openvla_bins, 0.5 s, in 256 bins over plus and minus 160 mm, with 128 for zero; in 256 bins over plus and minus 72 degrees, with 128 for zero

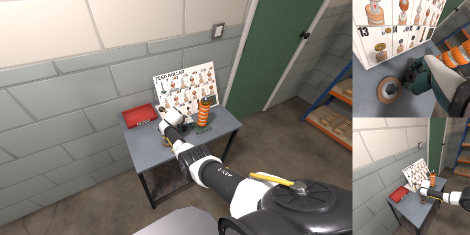R 42 62 950, 0 68 73, 63 -57 53, 34, tips 16 23 124, 24 71 125, 6 73 125, -10 40 61, -21 40 55. Base. Head -26 46. Camera 753, 0 -68 -73

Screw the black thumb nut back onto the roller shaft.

128 121 120 128 127 127 52 128 128 128 128 128 128 128 128 128 128 129 126 127 129 125 128 128 128 128 128
